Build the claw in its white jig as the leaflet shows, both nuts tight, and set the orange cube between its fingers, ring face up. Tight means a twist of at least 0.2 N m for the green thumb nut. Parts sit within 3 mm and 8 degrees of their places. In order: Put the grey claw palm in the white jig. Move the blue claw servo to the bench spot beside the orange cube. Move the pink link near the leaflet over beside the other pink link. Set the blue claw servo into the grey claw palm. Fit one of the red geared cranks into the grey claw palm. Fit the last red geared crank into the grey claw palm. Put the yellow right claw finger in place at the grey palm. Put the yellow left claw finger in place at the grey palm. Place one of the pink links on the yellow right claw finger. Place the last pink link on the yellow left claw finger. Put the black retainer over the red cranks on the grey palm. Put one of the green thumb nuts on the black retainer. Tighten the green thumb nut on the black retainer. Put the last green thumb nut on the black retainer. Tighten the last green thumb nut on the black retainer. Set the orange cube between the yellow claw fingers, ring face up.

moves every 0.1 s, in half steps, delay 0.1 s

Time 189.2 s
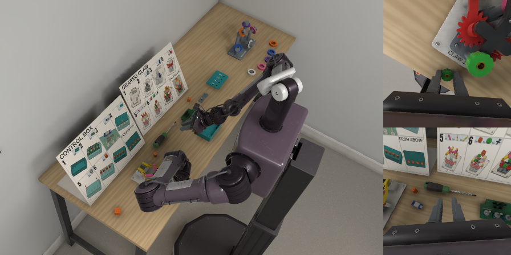C552 R537890548431571515522501598019e638800579 L538916471500600500502500600025e507813412

hold
L502498499
L502484499500494500500
L502468499500484500500
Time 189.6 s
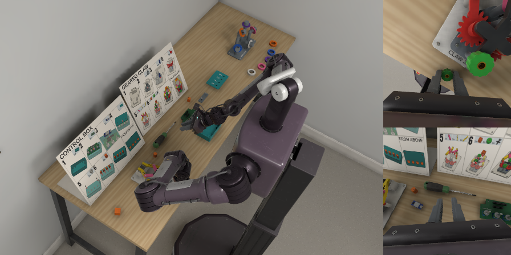C552 R537890548431571515522501598019e638800579 L538916471500600500501500600025e507813412

L500456500500460500500
L500446503500436500500e496492493
L501444504500422500500e495492497
L500446506500414500500e488476510
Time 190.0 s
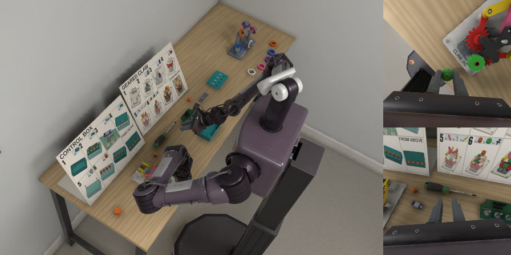C552 R537890548431571515522501598019e638800579 L538905472500600500465500594025e506812410

L496450508500412500500e477450525
L492452512500412500500e474434535
L485460513499410498500e480440530
L475468513499410498500e487454519
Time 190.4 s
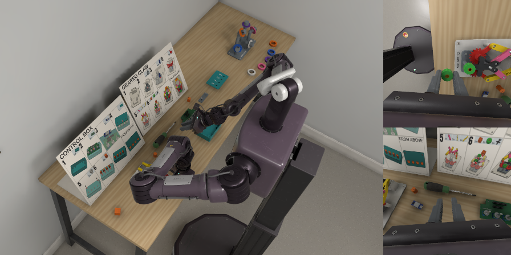C552 R537890548431571515522501598019e638800579 L536895474499600501415499552025e502803414

L467476517500412500500e492470512
L460484518500412500500e494476508
L456492519500412500500e497490503
L456496519503412500500e502504499
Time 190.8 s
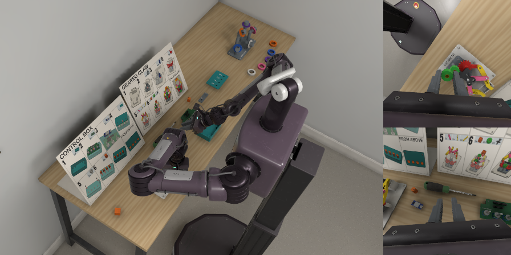C552 R537890548431571515522501598019e638800579 L527890479500600500402500478025e500794417

L453500519501410502500
L452506517500414500500
L456514516500424500500
L460522515501438502500
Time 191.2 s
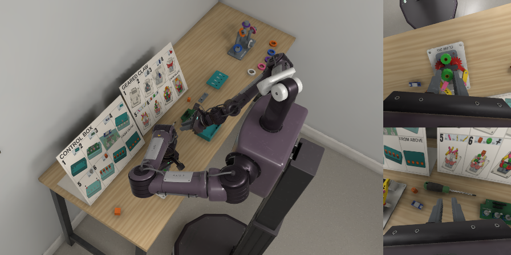C552 R537890548431571515522501598019e638800579 L518891483500600500430500429025e500797417

L476524509501464502500
L491522502501488502500
L499512498
L502504496
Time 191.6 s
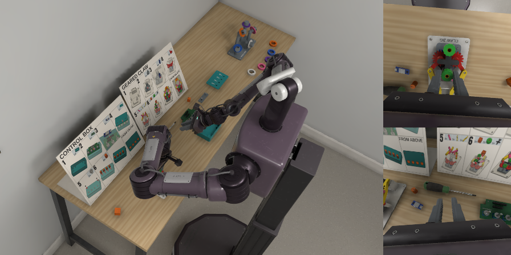C552 R537890548431571515522501598019e638800579 L513896485499600500448500414025e501801418

hold
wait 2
L502500499501500502500
L503502497
L502504496501500502500
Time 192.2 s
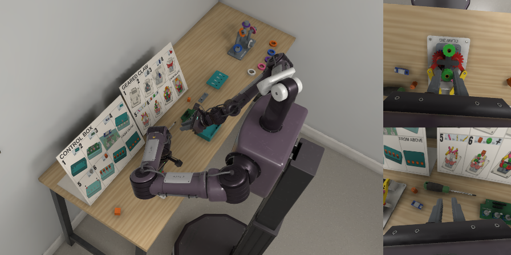C552 R537890548431571515522501598019e638800579 L514897485499600500448500415025e502801417

L500504497
hold
L502502499
L503502497
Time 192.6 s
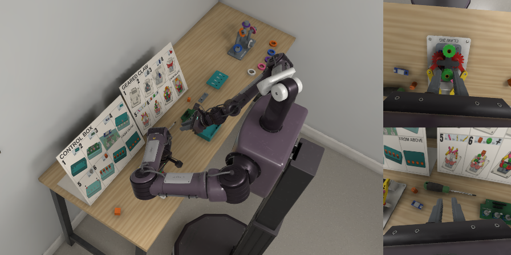C552 R537890548431571515522501598019e638800579 L514898485498600501448500415025e502802417

L502502496
L500502497
hold
hold
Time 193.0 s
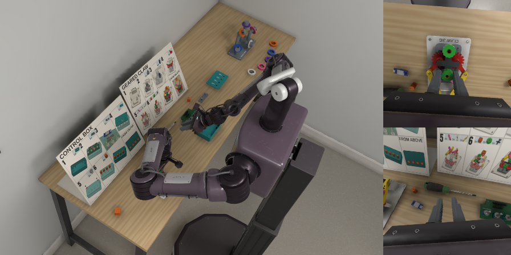C552 R537890548431571515522501598019e638800579 L514898485498600501448500415025e502802417

L502500499501548502506e495482507
L502500499501598502500
L502500499501616502500
L503500497503616500500e492468512
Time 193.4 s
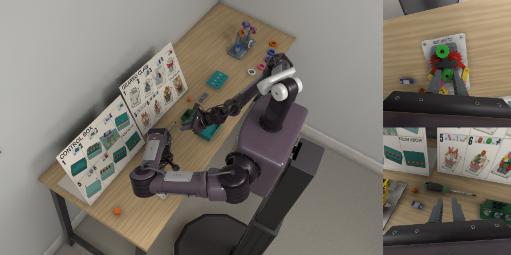C552 R537890548431571515522501598019e638800579 L514899485499600502415500448025e501797419

L503500497502614499500
L503500497500616500500
L503500497500616500500e497464521
L503500497500616500500
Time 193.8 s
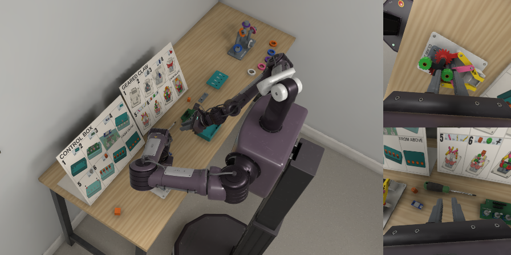C552 R537890548431571515522501598019e638800579 L514899485501600503402500522025e499792421

L503500497500616500500
L503500497500616500500e502464527
L503500497502616499500e502476522
L503500497502616499500e503492516
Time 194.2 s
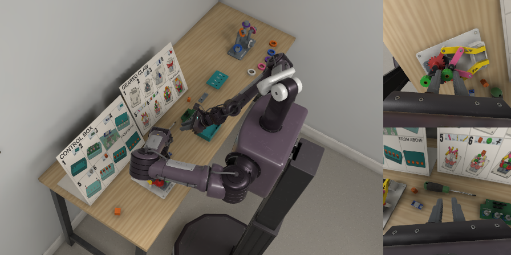C552 R537890548431571515522501598019e638800579 L514899485502600501455500590025e499784427

L503500497503616500500e502498509
L503500497503616500500e502504509
L502500499500616500500e503506510
L502500499502616499500e502506506
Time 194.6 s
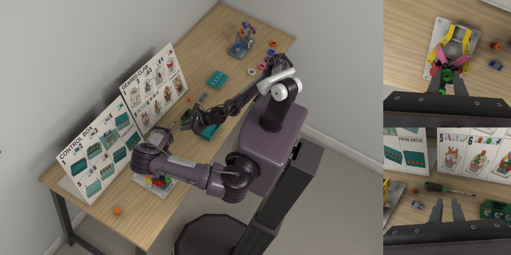C552 R537890548431571515522501598019e638800579 L514899485502600499551500586025e500783430

L503500497502616499500e501502502
L503500497502616499500e501504502
L503500497502616499500e501500504
L502500499502616499500e501498504
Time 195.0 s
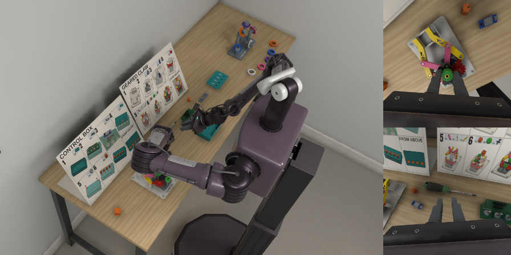C552 R537890548431571515522501598019e638800579 L514899485501600497597500526025e500783430

L503500497502616499500e501502504
L503500497502616499500e500508497
L503500497502616499500e500506500
L502500499502616499500e500500500
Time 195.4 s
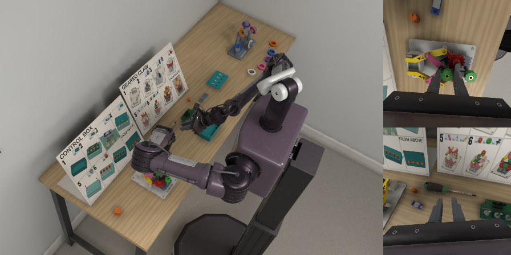C552 R537890548431571515522501598019e638800579 L514899485499600498581500442025e500783430

L502500499500618500500
L502500499500608500500
L503500497500566500500
L503500497500524500500
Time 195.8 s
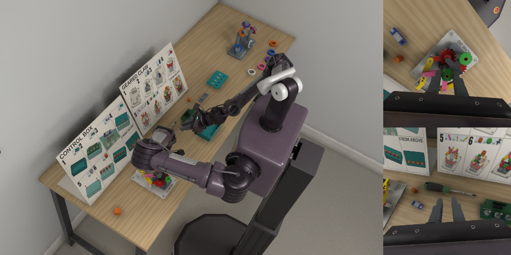C552 R537890548431571515522501598019e638800579 L514899485498600500508500400025e501779432

hold
hold
L500498497500500500500
hold
hold
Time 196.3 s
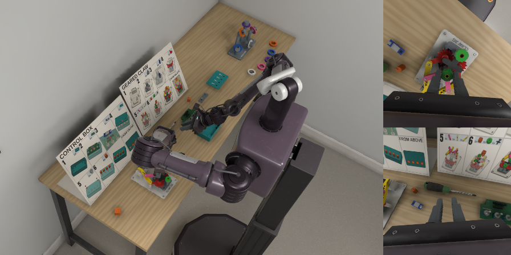C552 R537890548431571515522501598019e638800579 L514899485498600500497500400025e501778433

hold
L503500497500498500515
L503500497500488500510
L503500497502448499500
L503500497502408499500
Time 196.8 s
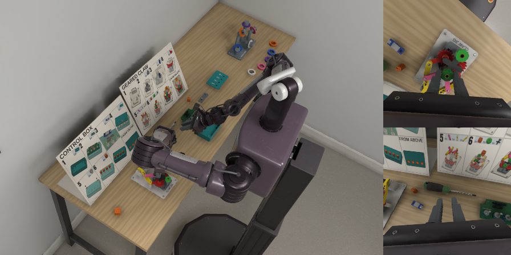C552 R537890548431571515522501598019e638800579 L514899485497600499506500400025e501780432

L503500497502388499500
L499500498500384500500
L499500498502384499500
L500498497502384499500
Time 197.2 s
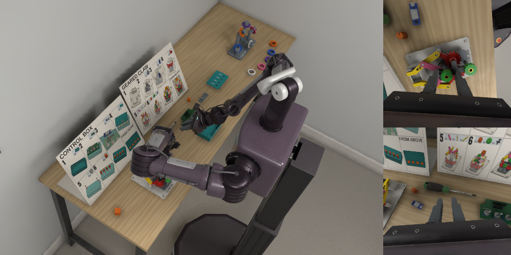C552 R537890548431571515522501598019e638800579 L514899485499600499571500430035e500786428

L500498497502384499500
L503500497503384500500
L503500497501384502500
L502498499500384500500
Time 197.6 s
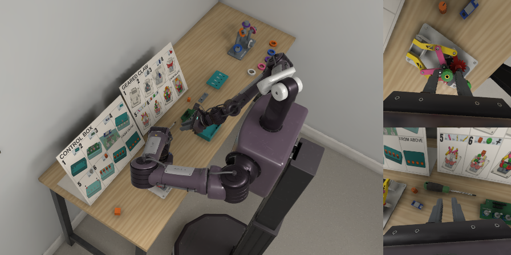C552 R537890548431571515522501598019e638800579 L514899485501600500599499511035e500794422

L500498497500386500500
L500500497500384500500e506524492
L500500497500384500500
L500498497500384500500
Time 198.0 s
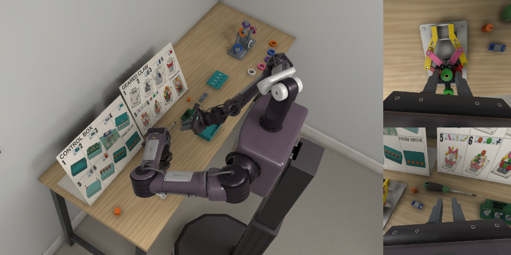C552 R537890548431571515522501598019e638800579 L514899485501600500555499584035e502800418

L503500497500384500500
L502500499498384501500e505510503
L500500497497384500500e501500507
L500498500500384500500e498496504
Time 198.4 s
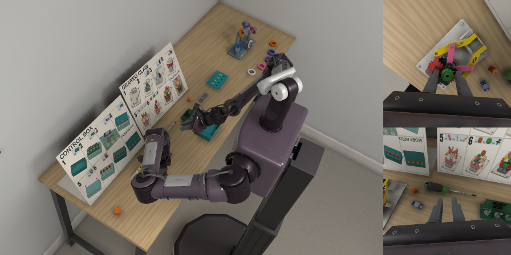C552 R537890548431571515522501598019e638800579 L514899485500600500459500591035e503805417

L503500497500384500500e500498503
L500498497500384500500e501502502
L502498496500384500500e501502502
L502498496500386500500e501502502
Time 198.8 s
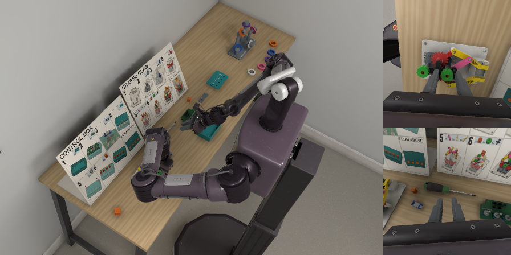C552 R537890548431571515522501598019e638800579 L514899485500600500407500537035e503805417

L502498499500384500500e500498506
L502500499500384500500e500502503
L502498499500384500500e500500503
L502498496500392500500e501502502
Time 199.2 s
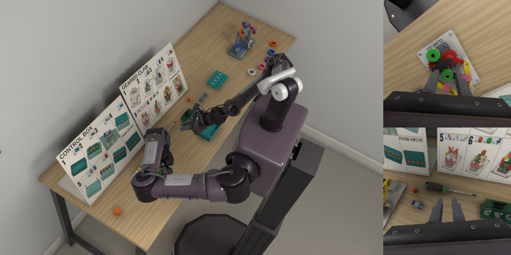C552 R537890548431571515522501598019e638800579 L514899485500600500418500442035e503805417

L500498497500432500500
hold
hold
hold
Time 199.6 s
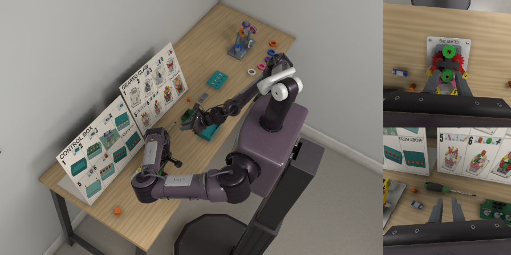C552 R537890548431571515522501598019e638800579 L514899485500600500449500414035e503806416

L502498499500500500486
L502498499500508500500
L502500499502550499500
L500500497503594500500
L500498497501612502500e490470513
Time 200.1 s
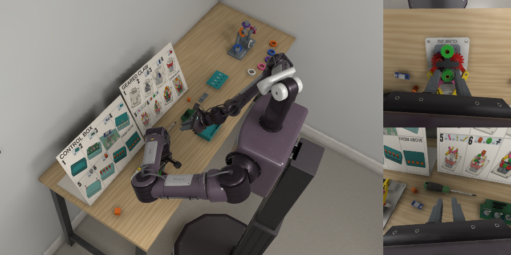C552 R537890548431571515522501598019e638800579 L514899485501600500435500424025e503805417

L502498499500614500500
L502500499500616500500
L502500499501616502500e493470516
L502498499503616500500
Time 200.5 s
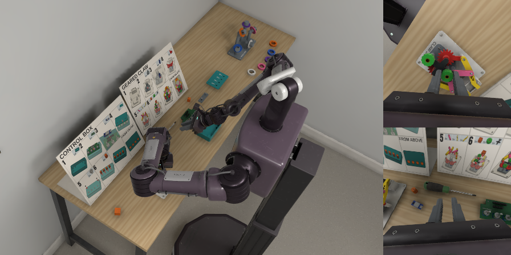C552 R537890548431571515522501598019e638800579 L514899485501600500400501500025e501799419

L502498499503616500500e494466518
L502498499501616502500
L503498500501616502500
L503500500500616500500e498464523
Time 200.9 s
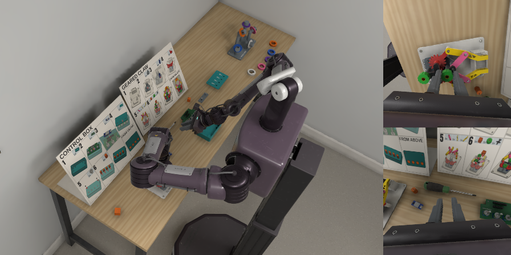C552 R537890548431571515522501598019e638800579 L513899485500600500437500578025e500791423

L502500499502616499500
L503500497503616500500
L503498497503616500500e502482514
L503498497502616499500e501492507
